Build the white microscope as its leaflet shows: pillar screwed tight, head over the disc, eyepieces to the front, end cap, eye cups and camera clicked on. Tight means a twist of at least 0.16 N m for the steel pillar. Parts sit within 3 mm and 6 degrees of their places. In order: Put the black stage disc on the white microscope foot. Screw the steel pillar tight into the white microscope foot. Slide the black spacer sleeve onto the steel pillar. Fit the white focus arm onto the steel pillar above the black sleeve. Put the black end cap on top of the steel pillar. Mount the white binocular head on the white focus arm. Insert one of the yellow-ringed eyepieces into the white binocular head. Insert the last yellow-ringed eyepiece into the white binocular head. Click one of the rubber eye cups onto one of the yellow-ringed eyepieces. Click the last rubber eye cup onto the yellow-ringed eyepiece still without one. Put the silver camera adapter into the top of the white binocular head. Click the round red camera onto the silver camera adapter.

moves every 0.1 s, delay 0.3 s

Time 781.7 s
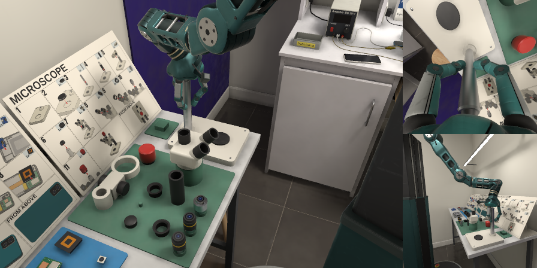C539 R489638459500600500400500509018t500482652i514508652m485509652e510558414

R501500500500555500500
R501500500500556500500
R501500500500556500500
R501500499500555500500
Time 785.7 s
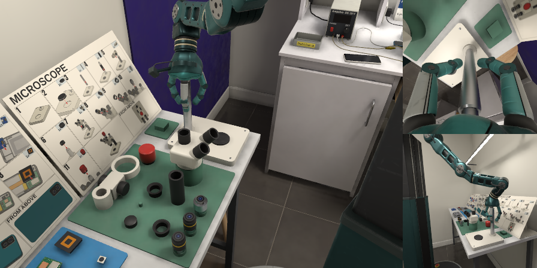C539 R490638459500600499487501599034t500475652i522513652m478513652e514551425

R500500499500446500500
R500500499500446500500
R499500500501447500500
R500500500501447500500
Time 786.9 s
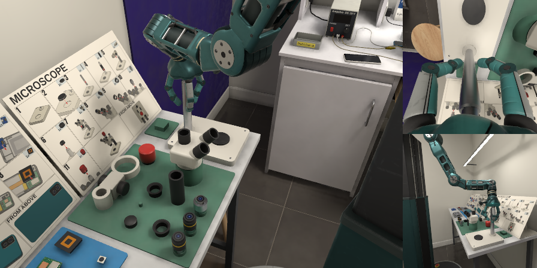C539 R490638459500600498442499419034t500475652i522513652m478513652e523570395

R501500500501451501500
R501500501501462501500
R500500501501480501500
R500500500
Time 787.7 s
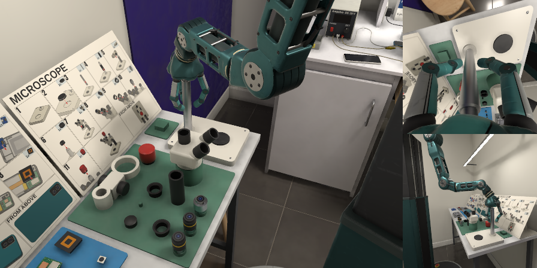C539 R490638460500600500541500409034t500475652i522513652m478513652e533574388

Rt500505500i496497500m504498500
R500500500500501500500t500505500i496497500m504497500
R500500499500503500500t500505500i496497500m504498500
R500500499500506500500t500499500i495497500m505497500
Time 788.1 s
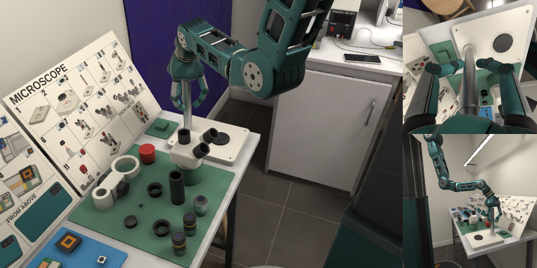C539 R490638460500600499540499408026t500479652i519511653m482511652e532574389

R501501499500512499500t500504498i495497498m505497498
R501501499500520499500t500513493i485492491m515491491
R500501500500532500500t500522489i477487484m523487484
R500500500500544500500t500523488i476486483m525485482
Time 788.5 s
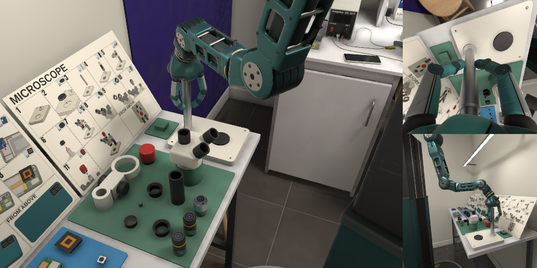C539 R490638459500600499530499405022t500480653i516509653m484509653e532574388

R500500500500552499500
R500500500500555499500m524485483
R500500500500556500500i477486484
R500500500500556500500i477486484m524485483
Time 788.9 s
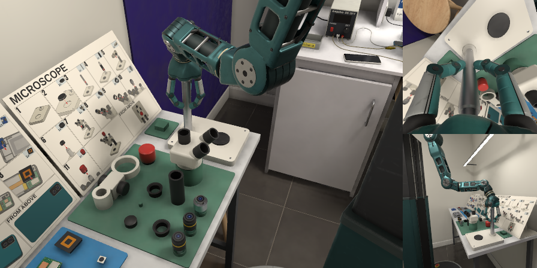C539 R489638459500600499471499404018t500482652i515508652m485509652e526572392

R500500500499556499500
R500500500499556499500
R501500500499555500500
R501500500500555500500i477485484m524485483
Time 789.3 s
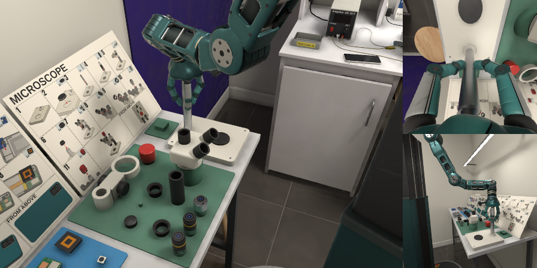C539 R489638460500600500410500456018t500482652i515508652m485509652e516565403

R501500500500556500500i477485484m524485483
R501500500499556500500i477485484m524484483
R501500500499556500500i477485484m524484483
R501500500499556500500i477485484m524484483
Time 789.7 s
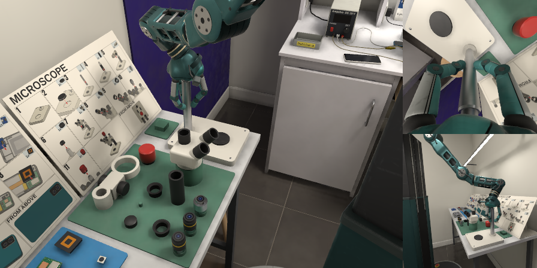C539 R489638460500600500411500546018t500482652i515508652m485509652e510555417

R501500499500555500500i477485484m524484483
R501500499500555500500i477485484m524484483
R501500499500556500500i477485484m524484483
R501500499500556500500i477485484m524484483
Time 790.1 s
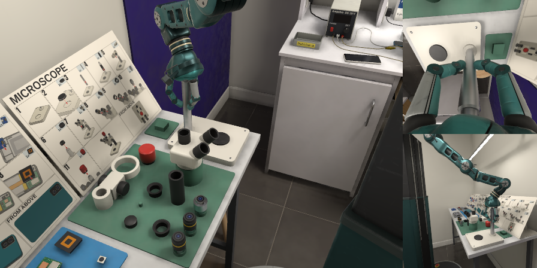C539 R489638460501600500464501593018t500482652i515509652m485509652e512550425

R501500499501556501500i477485484m524484483
R501500499501556501500i477485484m524484483
R501500499501556500500i477485484m524484483
R500500499501556500500i477484484m523484483
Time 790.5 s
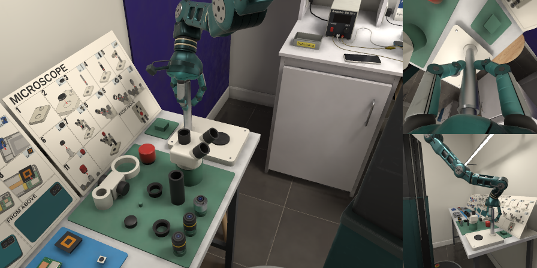C539 R490638460501600499544500590018t500482652i515509652m485509652e522559419

R500500499501556500500i477484484m523484483
R501500499501556500500i477484484m523484483
R501500499502556500500i477484484m523483483
R501500499502556500500i477484484m523483483
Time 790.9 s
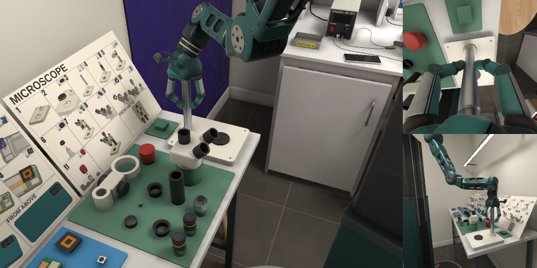C539 R490638460501600498596500529018t500482652i515509652m485509652e530568405

R501500499502553500500i477484484m523483483
R501500499501549499500i477484484m523483483
R500500499501539499500i477484484m523483483
R500500499502520500500i477484484m523483483
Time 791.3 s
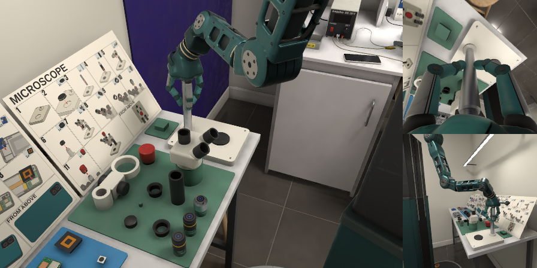C539 R490638460500600498582499443018t500482652i515509652m485509652e533573393

Ri477484484m523483483
Ri477484484m523483483
Ri477484484m523483483
Rt500512494i487490492m514490492
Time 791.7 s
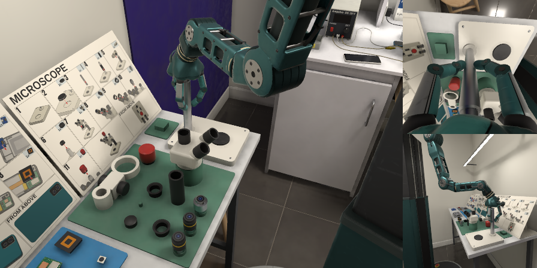C539 R490638460499600499564499423018t500482652i515509652m485509652e533574389

Rt500501500i499499500m501499500
R500500499501499499500t500499500i501500500m499500500
Rt500499500i501501500m499501500
R501500500501490500500t500498499i501501499m499501499
R501500500500472500500i501501500m498501500
R501500500500458500500t500495500i504503500m495503500
R500499501501451500500t500495500
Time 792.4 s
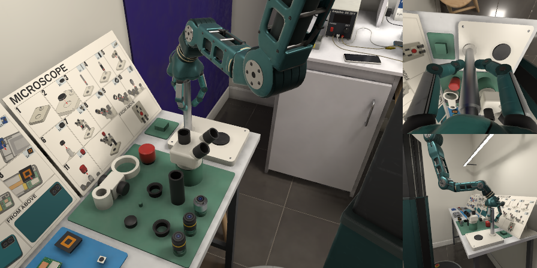C539 R489638459500600499565499424023t500479653i517510652m483510652e533574389

R500499502500448501500
R499499502500446501500t500499500
R499500502500446501500t500501500
R499500501500446500500
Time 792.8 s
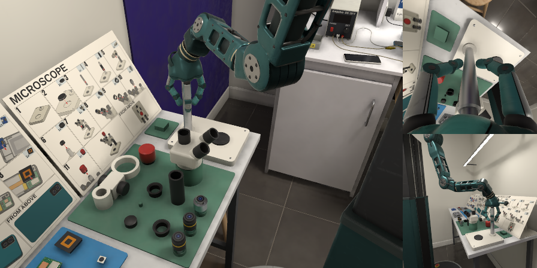C539 R490638459501600499597499477033t500474652i521512652m479512652e532572397

R500499501500446500500
R500499501500446500500
R500500501499446500500
R499500500499446499500
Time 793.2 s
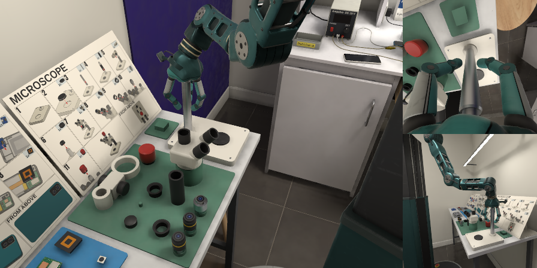C539 R490638459500600500584500554034t500474652i522512652m478513652e527565411

R499499500500447499500
R499499500500447500500
R500500500500446500500
R500500500500446500500
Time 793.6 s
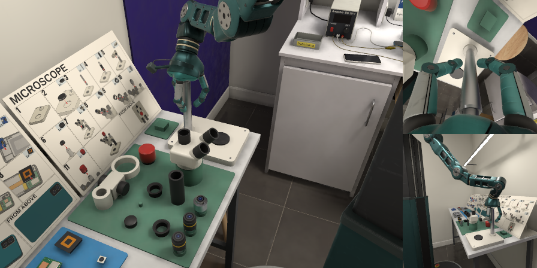C539 R490638459500600500510500599034t500474652i522513652m478513652e518555422

R500499500500446500500
R499499499500446500500
R499500499500446500500
R500501499501447500500
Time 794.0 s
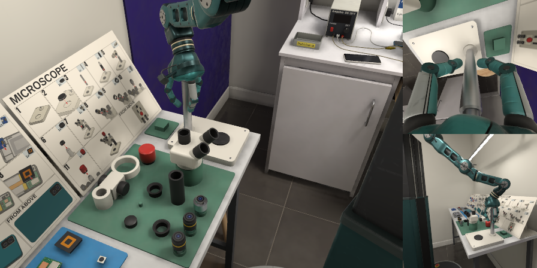C539 R490638460500600499436500577034t500474652i522513652m478513652e510550424

R500500499501447500500
R500500499501446500500
R500500500501446500500
R500501500500446500500
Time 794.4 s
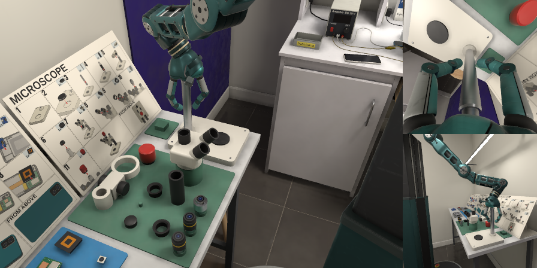C539 R490638459500600499402500518034t500474652i522513652m478513652e511559412

R500500499500446500500
R501500499501446500500
R501500499501447501500
R500500500500447501500
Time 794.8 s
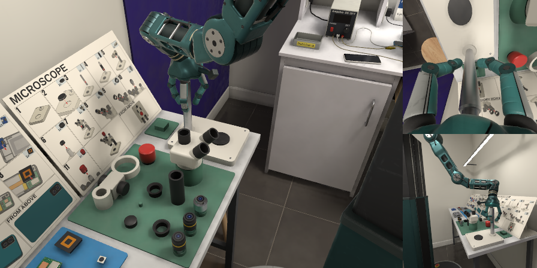C539 R489638460500600499419499441034t500474652i522513652m478513652e519568400

R500500500500447501500
R501501500500450501500
R500501500500454501500
R500500501501469501500
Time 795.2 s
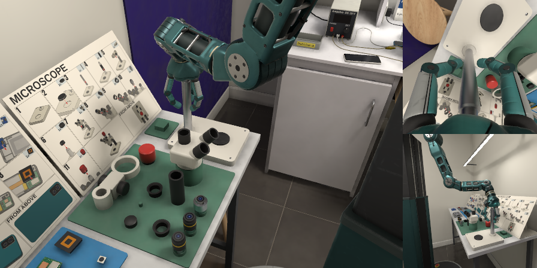C539 R490638459501600499486499401034t500474652i522513652m478513652e529573391

R500499501501487501500
hold
hold
Rt500501500i499499500m501499500
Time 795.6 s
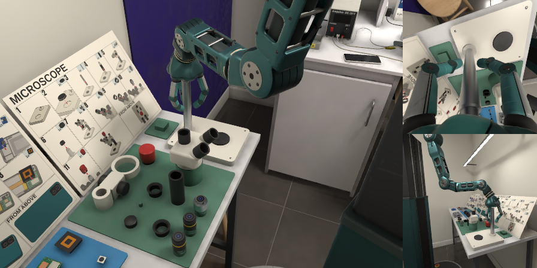C539 R490638460501600500540500408034t500474652i522513652m478513652e532574388

Rt500504500i496498500m504498500
R500501500500501500500
R500501500500502500500t500504500i496498500m504498500
R500500500500503500500t500504500i496498500m504498500
R500499500500506500500t500504500i496498500m504498500
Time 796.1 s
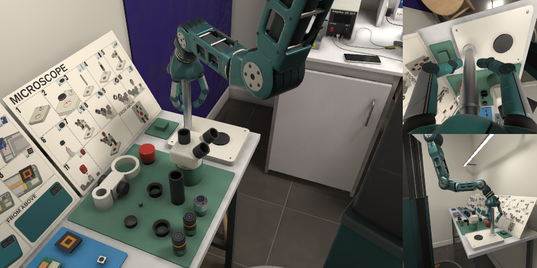C539 R490638460500600500540500408029t500477652i520511652m480511652e532574388

R500500499500512500500t500502500i496498500m501500500
R500500499500520500500t500504498i495497497m505497497
R500500499499533500500t500512494i485491491m515491491
R500501500499544499500t500519490i478487485m523487485
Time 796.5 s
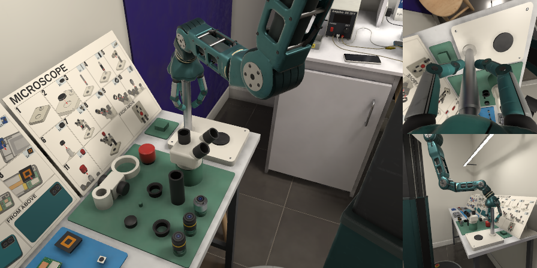C539 R490638460500600500530500405022t500480653i516510653m483510653e532574388

R500500500500551499500t500520489i477486484m524486484
R500499500500554499500t500520489i476486484m525486484
R500500500500556500500
R500499500500556500500
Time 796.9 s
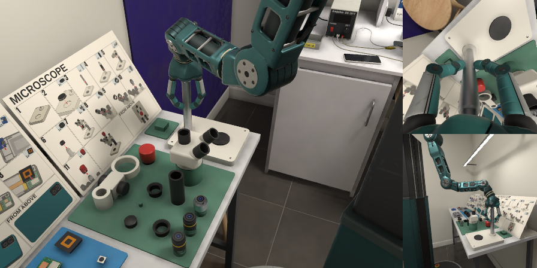C539 R490638459500600499481499402019t500481652i515508651m485509651e526572392

R500499500500556499500
R500500500499556499500
R500500500499556499500
R500500500500556500500
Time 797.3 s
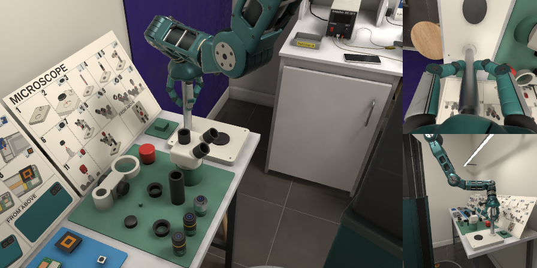C539 R489638459499600500415499447019t500482651i514508651m485509651e516565403

R501500500500555500500
R501500500499555500500
R501500500499555500500
R501500500499556499500
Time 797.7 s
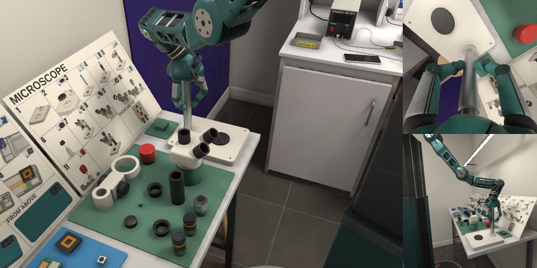C539 R489638460500600500407500537018t500482651i515508651m485509651e509555417

R501500500500556499500
R501500499500556500500
R501500499500556501500
R501500499500556501500
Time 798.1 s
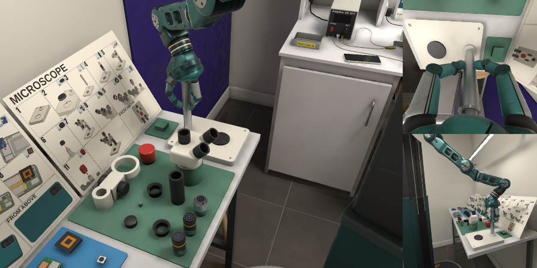C539 R489639460501600500464501593018t500482651i515508651m485509651e511549426

R501500499500556500500
R501500499501555500500
R501500499501555500500
R501500499501556500500
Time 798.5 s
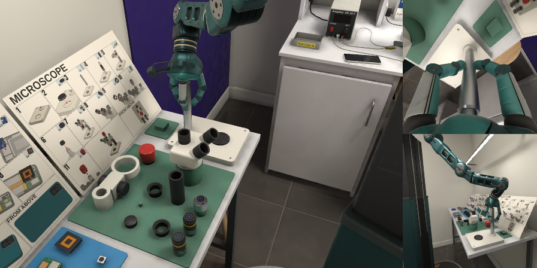C539 R490639460501600499535501594019t500482651i515508651m485509651e522559419

R501500499501557500500
R501500499501557500500
R501500499502556500500
R501500499502555500500
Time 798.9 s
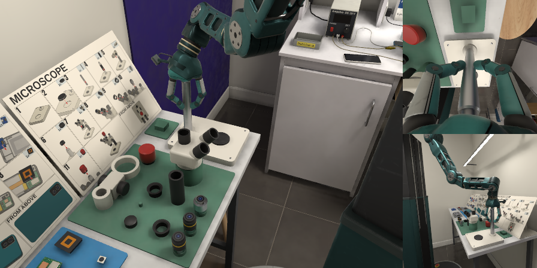C539 R490639460501600498592500538019t500482651i515508651m485509651e530568405

R500499499502553500500
R500499499501549499500
R500499499501538499500
R500499499502520500500i476485484m523485485
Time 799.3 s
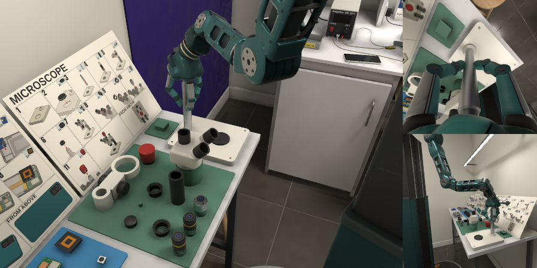C539 R490639460500600498591499458018t500482651i515508651m485509651e533573393

Ri476485484m524485485
Ri476485484m524485484
Ri476485484m524485484
Rt500511495i486491492m514491492
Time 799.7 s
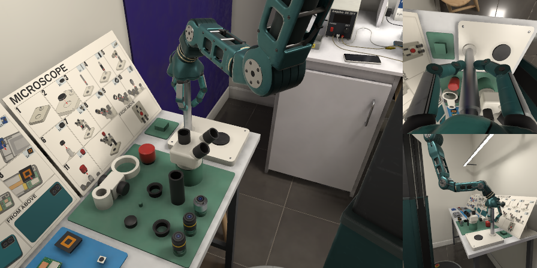C539 R490639460500600498563499423019t500482651i515508651m485509651e533574389

Rt500501500i498499500m501499500
R500499499501499499500t500499500i501500500m499500500
Rt500499500i501501500m499501500
R500500500501490500500t500499499i501501499m499501499
R501500500501472500500t500498499i501501499m498501499
R501500500501459500500t500497499i502501499m497502500
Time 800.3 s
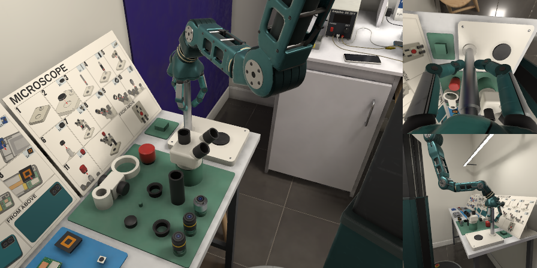C539 R490638459500600499564499423023t500479652i517510652m483510652e533574389

R500500501500453500500i502501500
R500499502500450500500
R500499502500449501500t500500501i502501501m498501501
R499500501500450501500t500499501i502501501
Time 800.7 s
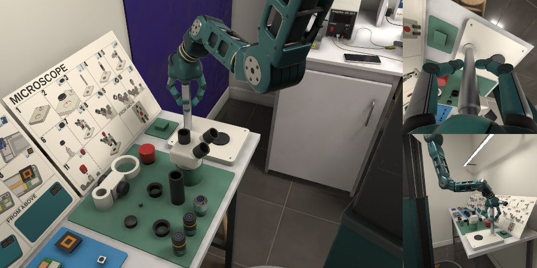C539 R490639459501600499594499466028t500476651i519511651m481511651e533572394

R499500501500450500500t500499501
R500499501500449500500i502501500m499501500
R500499501499449500500
R500500501499450500500
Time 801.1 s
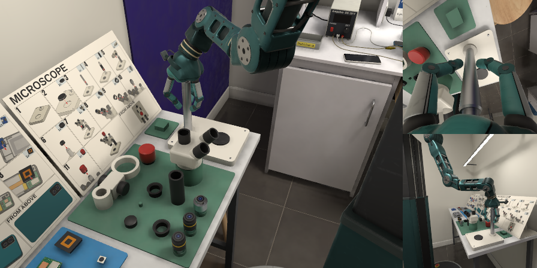C539 R490639459501600500588499547031t500475652i521512652m479512652e530568406

R499500501500450500500
R499500500500450500500
R499499500500450500500
R500499499499456499500
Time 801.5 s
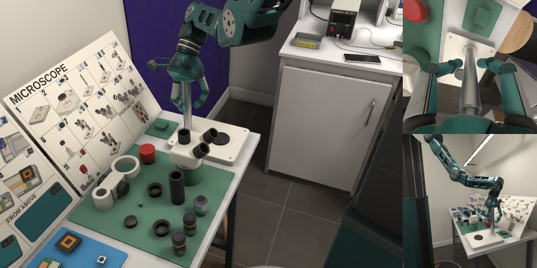C539 R490639460500600500532500595033t500475652i522513652m479512652e522559419

R500499499499474499500
hold
hold
hold
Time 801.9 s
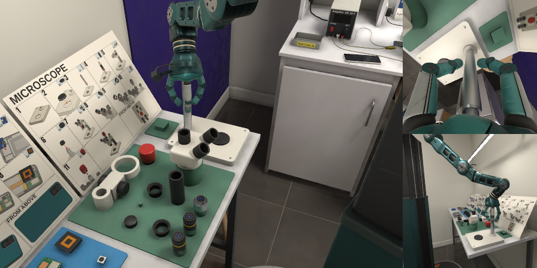C539 R490639459500600499481501598033t500475652i522513652m479512652e514551425

hold
hold
R499500501
hold
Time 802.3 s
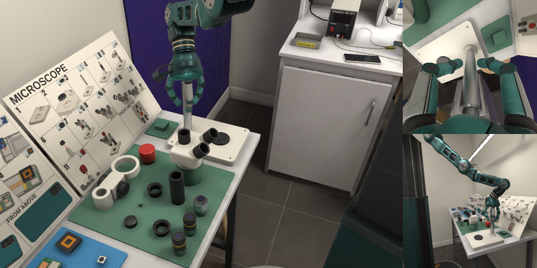C539 R490638459501600499482501598033t500475652i522513652m479512652e514551426

R499500501
hold
hold
hold
Rt500504500i496498500m504498500
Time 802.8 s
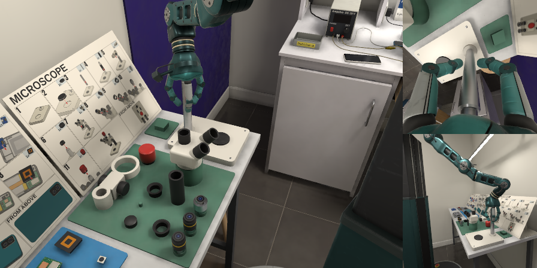C539 R489638460501600499482501598033t500475652i522513652m479512652e513550426

R500500500500501500500
Rt500504500m504498500
R500500500500503500500t500504500i496498500m504498500
R500500500500506500500t500504500i496498500m504498500
R500500500500512500500t500499500i496498500m500500501
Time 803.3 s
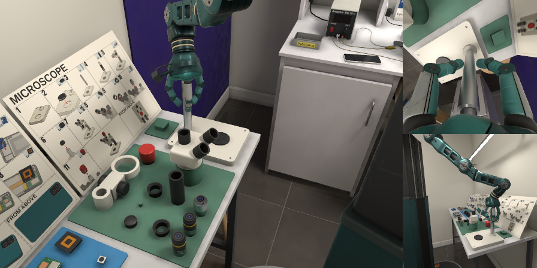C539 R489638460501600499483501598026t500479652i519511652m482510652e514550426

R500500500501520500500i499499500m499500500
R500500500501532500500t500510495i489494494m512493493
R501501500500542500500t500520491i478487486m524486485
R501500500500547501500t500526486i471483478m532482477
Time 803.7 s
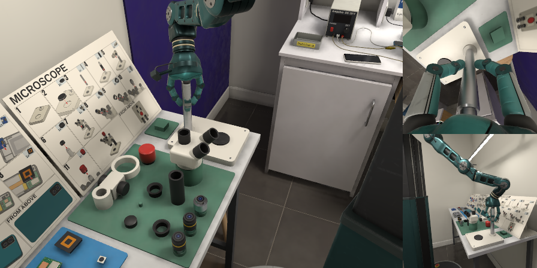C539 R489638460501600500501500600024t500479653i516509653m482510653e516553425

R501500500500549501500
R500500499500549500500m530483478
R500499499500549500500
R500499499501548500500
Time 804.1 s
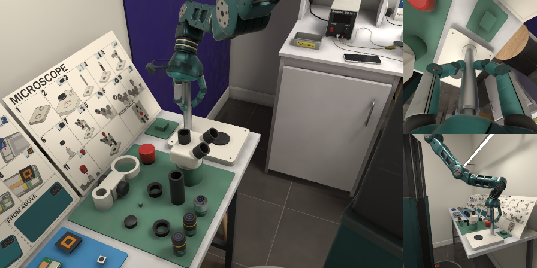C539 R489639460500600499555500584018t500482652i514508651m484509652e525562416

R500499499501547500500
R500499499501542500500
R500499499500537500500
R499499499500534500500
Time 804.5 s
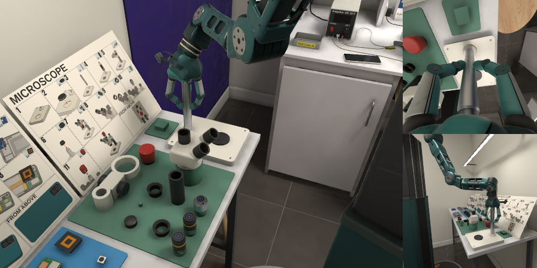C539 R490639460501600499596500526018t500482651i514508651m484509652e531569403

R499499499501533499500
R500499499501533499500
R499499499501534500500
R499499500501534500500
